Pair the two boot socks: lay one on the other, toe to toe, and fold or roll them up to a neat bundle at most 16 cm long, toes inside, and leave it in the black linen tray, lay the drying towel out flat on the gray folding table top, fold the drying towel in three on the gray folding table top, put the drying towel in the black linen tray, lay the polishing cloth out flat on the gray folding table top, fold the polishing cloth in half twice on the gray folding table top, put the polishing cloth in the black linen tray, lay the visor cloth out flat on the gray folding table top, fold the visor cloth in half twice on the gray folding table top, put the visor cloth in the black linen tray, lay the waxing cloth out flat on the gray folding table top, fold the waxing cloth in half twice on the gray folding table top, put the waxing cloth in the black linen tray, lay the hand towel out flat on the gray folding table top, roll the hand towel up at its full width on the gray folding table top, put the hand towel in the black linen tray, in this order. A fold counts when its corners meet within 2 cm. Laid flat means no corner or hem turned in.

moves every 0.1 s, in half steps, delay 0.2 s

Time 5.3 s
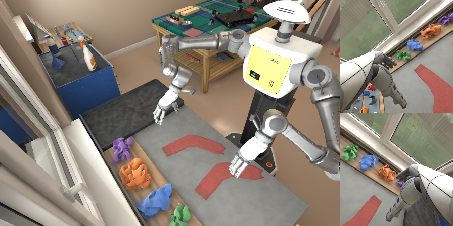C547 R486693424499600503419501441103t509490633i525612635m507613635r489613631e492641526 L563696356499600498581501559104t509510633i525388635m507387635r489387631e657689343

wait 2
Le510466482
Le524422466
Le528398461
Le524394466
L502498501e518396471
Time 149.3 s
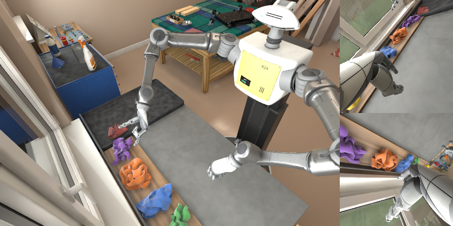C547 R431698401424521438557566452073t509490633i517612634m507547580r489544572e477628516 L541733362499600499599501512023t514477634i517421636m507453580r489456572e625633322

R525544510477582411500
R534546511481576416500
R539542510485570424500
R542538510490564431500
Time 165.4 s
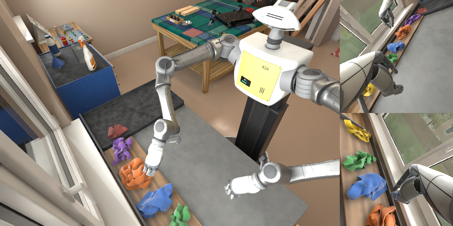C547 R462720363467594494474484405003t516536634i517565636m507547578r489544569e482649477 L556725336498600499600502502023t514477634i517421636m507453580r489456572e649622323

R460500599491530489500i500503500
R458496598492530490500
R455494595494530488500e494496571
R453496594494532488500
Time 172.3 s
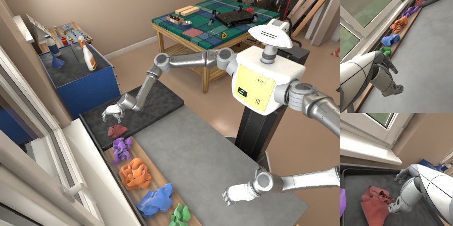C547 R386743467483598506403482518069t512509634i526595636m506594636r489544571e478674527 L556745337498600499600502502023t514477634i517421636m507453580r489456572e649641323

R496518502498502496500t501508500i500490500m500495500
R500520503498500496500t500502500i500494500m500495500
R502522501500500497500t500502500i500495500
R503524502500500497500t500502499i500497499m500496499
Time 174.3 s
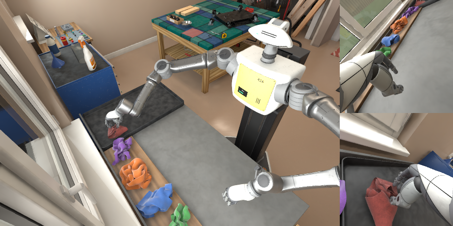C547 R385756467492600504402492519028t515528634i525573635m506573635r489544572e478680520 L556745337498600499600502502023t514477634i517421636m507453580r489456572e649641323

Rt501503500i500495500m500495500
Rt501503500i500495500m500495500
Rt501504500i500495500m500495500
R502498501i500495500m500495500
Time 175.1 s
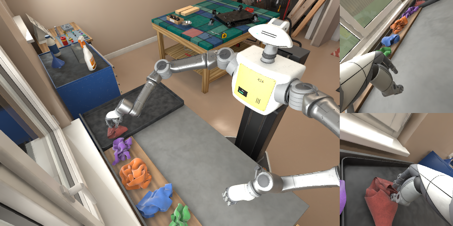C547 R385756467492600504402492519009t516535634i525561636m506561636r489544572e478680520 L556745337498600499600502502023t514477634i517421636m507453580r489456572e649641323

Rt501507500i500494499m500494500
Ri500494498m500494499
Rt501507499
Rt502513496i498494498m500494497r500500499
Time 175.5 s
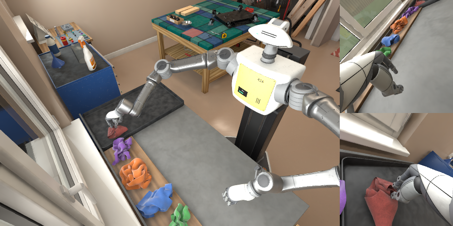C547 R385756467492600504402492519001t516539635i526556636m506556637r489544572e478680520 L556745337498600499600502502023t514477634i517421636m507453580r489456572e649641323

Rt503521493i497491497m499491495r500500497
Rt503528489i495487495m499488493
Rt503527490r500500497
Rt503527490m498488493r500500497
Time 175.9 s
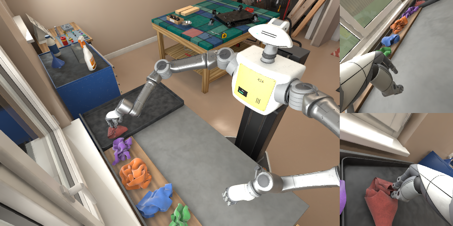C547 R385756467492600504402492519000t517540636i526554636m507554636r489544570e478680520 L556745337498600499600502502023t514477634i517421636m507453580r489456572e649641323

Rt503527490r500500497
Rt503527489r500500497
Rt503527490i497487495r500500497
Rt503527489r500501497
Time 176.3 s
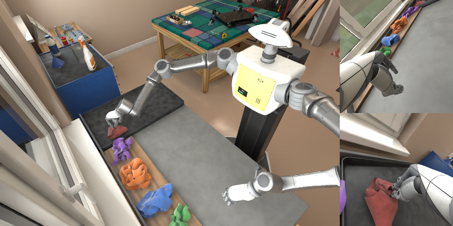C547 R385756467492600504402492519000t517540636i525554636m506552635r489544566e478680520 L556745337498600499600502502023t514477634i517421636m507453580r489456572e649641323

R503492502t503527489r500501497
R506486502500500503500t503527489
R510482500501500506500t503527489r500501498
R513480499501500508500t503527489
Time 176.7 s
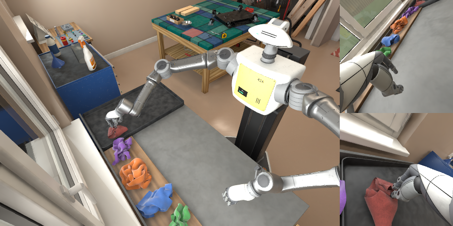C547 R385756468492600504402491519000t517540636i525554636m505552635r489545562e478680521 L556745337499600499600502502023t514477634i517421636m507453580r489456572e649641323

R516480499501500508500t503527489r500501499
R517484497501500508500t503527489r500501499
R521490495502500511500t503527489
R523494494502500514500t503527489
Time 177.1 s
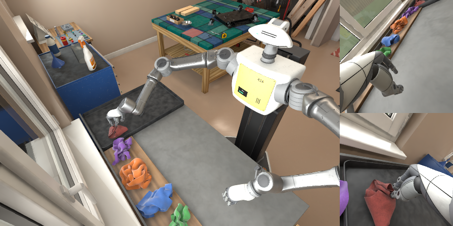C547 R387752467486599506403485519000t517540636i525554636m505552635r489546561e478678524 L556745337498600499600502502023t514477634i517421636m507453580r489456572e649641323

R527496497504500515500t503527489
R528498495502500514500t503527489
R525498496502500511500t503527489
R520498497501500508500t503527490
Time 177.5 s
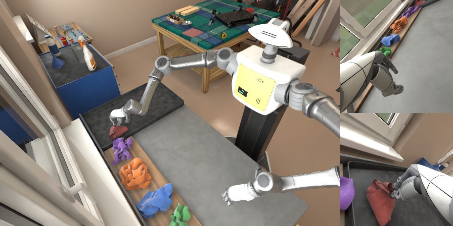C547 R391751466476597508405475518000t517540636i525554636m505552635r489546560e479679528 L556745337499600499600502502023t514477634i517421636m507453580r489456572e649641323

R514498498501500506500t503527490
Rt503527489
Rt503527489
Rt503527489
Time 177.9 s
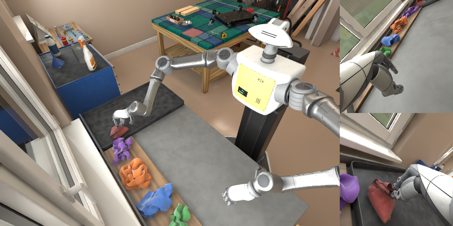C547 R395751465470595508407469518000t517540636i525554636m505552635r489546560e479680530 L556745337498600499600502502023t514477634i517421636m507453580r489456572e649641322

Rt503527489
Rt503527489
R504498501500500503500t503527489
R510500500502500504500t503527489e499500494
R516504502503500507500t503527489
R518504498501500508500t503527489
R518510498502500511500t503527489
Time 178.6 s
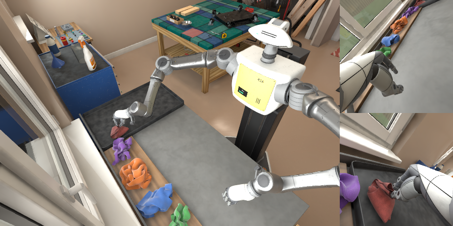C547 R395751465469595509407468518000t517540636i525554636m505552635r489546560e479680530 L556745337498600499600502502023t514477634i517421636m507453580r489456572e649641323

R518512498502500511500t503527489
R516512499501500508500t503527490
R513512499501500508500t503527490
R511514498t503527489
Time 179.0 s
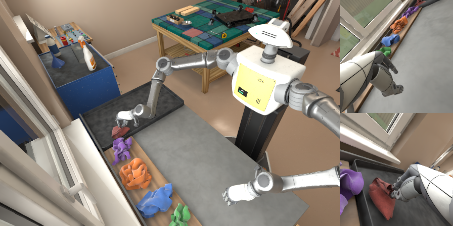C547 R398753465462592510410461517000t517540636i525554636m505552635r489546560e480682531 L556745337498600499600502502023t514477634i517421636m507453580r489456572e649641323

R511516498501500506500t503527489
R507514500501500506500t503527489
R504512501t503527489
R503506500500500503500t503527489
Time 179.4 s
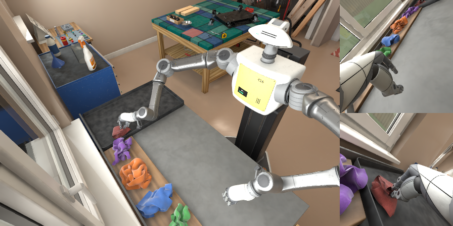C547 R400756464458590511411457517000t517540636i525554636m505552635r489546560e481685530 L556745337498600499600502502023t514477634i517421636m507453580r489456572e649641323

Rt503527489
Rt503527489
Rt503527489
Rt503526490
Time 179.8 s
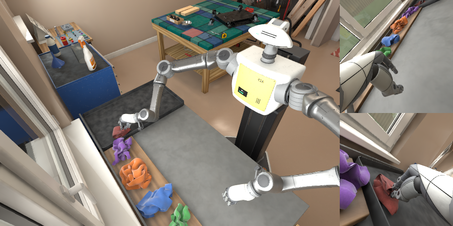C547 R401758464456589511412455517000t517540636i525554636m505552635r489546560e481687530 L556745337498600499600502502023t514477634i517421636m507453580r489456572e649641323

R503498502t502519492i499493497m501496496r500500502
R506500502t500502497i501508500m502511499r500499506
R507500500t498486499i501519501m501523501r500500508
R507498500t497482500i501522501m500520501r500497508
R507498500t497482501i499520499m499517501r500498506
R507498500t499492500m500507500
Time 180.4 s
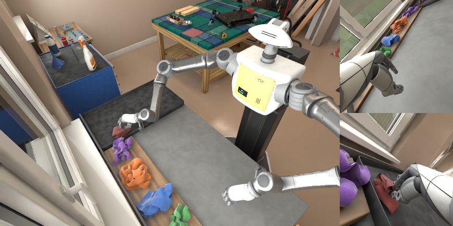C547 R401758464456589511412455517006t517540634i526562636m507562634r489545565e481687530 L556745337498600499600502502023t514477634i517421636m507453580r489456572e649641323

R508498499t500498500i499503499m500503500
R508498499i500498500
R507500500
R506500502e497496493
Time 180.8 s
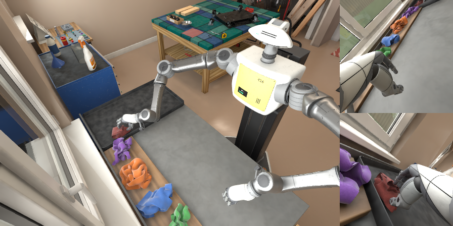C547 R403758464456589511412455517039t514523634i525581635m507578635r489543571e481687530 L556745337498600499600502502023t514477634i517421636m507453580r489456572e649641323

hold
hold
hold
R504490501
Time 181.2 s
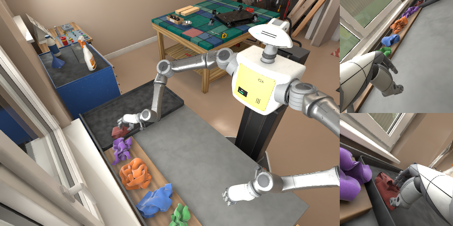C547 R404758464456589511412455517038t514524634i525578635m507578635r489543571e481687530 L556745337498600499600502502023t514477634i517421636m507453580r489456572e649641323

R510482500
R516472499
R519464501
R520462497500494497500
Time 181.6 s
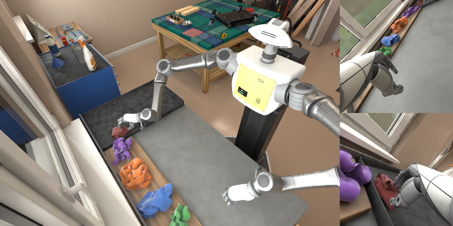C547 R405756464456589511412455517038t514524634i525578635m507578635r489543571e481686531 L556745337499600499600502502023t514477634i517421636m507453580r489456572e649641323

R519464491500488493500
R518464488501482491500
R520462485502478490500
R522462483501476488500e501458523
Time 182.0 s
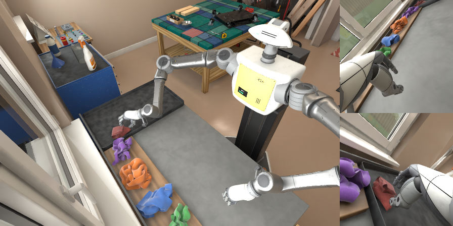C547 R409749462458590509410457512038t514524634i525578635m507578635r489543571e481681535 L556745337498600499600502502023t514477634i517421636m507453580r489456572e649641323

R523460482499474487500
R525460478501474488500
R529462476502474487500
R528464474502474487500
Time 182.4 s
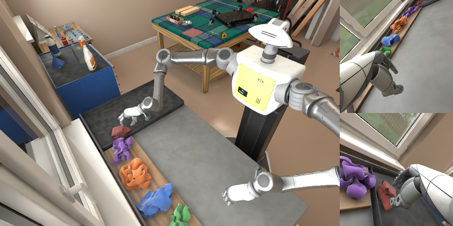C547 R414741458465593503407465494038t514524634i525578635m507578635r489543571e481673540 L556745337499600499600502502023t514477634i517421636m507453580r489456572e649641323

R530466472501474488500
R530470467499474487500
R531474466500476486500
R529480462501476488500e495476489
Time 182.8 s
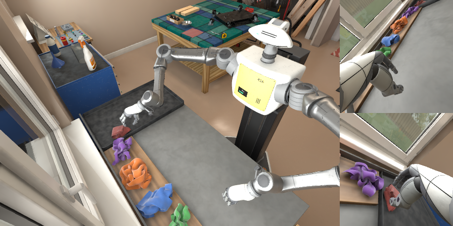C547 R420734452473596499407473476038t514524634i525578635m507578635r489543571e481666543 L556745337499600499600502502023t514477634i517421636m507453580r489456572e649641323

R529486459501474488500
R530492457504474491500
R532494454506474495500
R534498448507474497500
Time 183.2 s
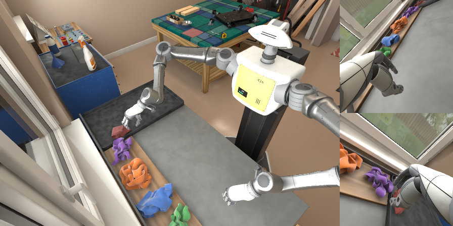C547 R427731444482598496411482459038t514524634i525578635m507578635r489543571e481661542 L556745337498600499600502502023t514477634i517421636m507453580r489456572e649642323

R533498443508476499500
R533498435510476500500e485494445
R532496430509474501500
R533498425507474500500
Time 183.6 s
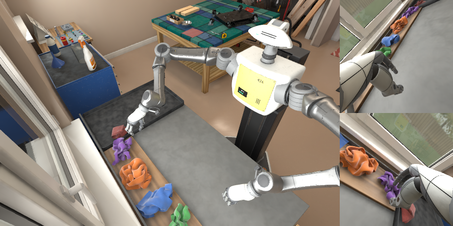C547 R434731433484599499420486442038t514524634i525578635m507578635r489543571e479661536 L556745337498600499600502502023t514477634i517421636m507453580r489456572e649641323

R534500424508474499500
R536498418510474500500e490494420
R538500412509476501500
R540502406509476501500
